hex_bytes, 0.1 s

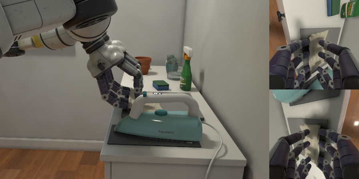R -7 342 1016, 57 82 -1, -82 57 2, 36, tips 29 -29 234, 29 32 234, -29 32 235, -29 -31 235. L -3 340 1176, 58 82 -3, 82 -58 -2, 37, tips 30 30 234, 29 -32 234, -29 -32 234, -29 31 234. Camera 1201, 1 29 96, 100 -2 0

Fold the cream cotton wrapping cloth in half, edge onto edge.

803804800800800800CDF8008008008008008008008008008008008008017FF7FF800800800CD0800800800800800800800800800800800800
